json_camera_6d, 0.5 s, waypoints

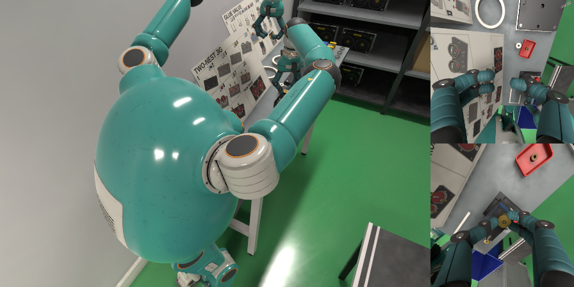R 266 -204 1095, 3 71 71, 98 -16 13, 14, tips 0 -15 144, 12 15 145, -12 18 146. L 212 -414 1133, 3 72 69, 85 34 -40, 23, tips 0 21 129, 12 -19 130, -12 -19 130. Base. Camera 1619, -4 -71 -70
{"right": {"position": [0.266, -0.204, 1.095], "rotation": [-0.207, -0.688, 0.695, 0.978, -0.165, 0.128], "gripper": 0.014, "thumb": [0.000, -0.015, 0.144], "index": [0.012, 0.015, 0.145], "middle": [-0.012, 0.018, 0.146]}, "left": {"position": [0.212, -0.414, 1.133], "rotation": [0.522, -0.602, 0.604, 0.852, 0.343, -0.395], "gripper": 0.023, "thumb": [0.000, 0.021, 0.129], "index": [0.012, -0.019, 0.130], "middle": [-0.012, -0.019, 0.130]}, "base": [0.000, 0.000, 0.000]}

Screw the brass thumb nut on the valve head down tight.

{"right": {"position": [0.267, -0.204, 1.095], "rotation": [0.125, -0.704, 0.699, 0.992, 0.069, -0.107], "gripper": 0.000, "thumb": [0.000, 0.016, 0.126], "index": [0.012, -0.008, 0.135], "middle": [-0.012, -0.010, 0.133]}, "left": {"position": [0.211, -0.414, 1.133], "rotation": [0.522, -0.602, 0.603, 0.852, 0.343, -0.395], "gripper": 0.023, "thumb": [0.000, 0.020, 0.129], "index": [0.012, -0.019, 0.130], "middle": [-0.012, -0.019, 0.130]}, "base": [0.000, 0.000, 0.000]}
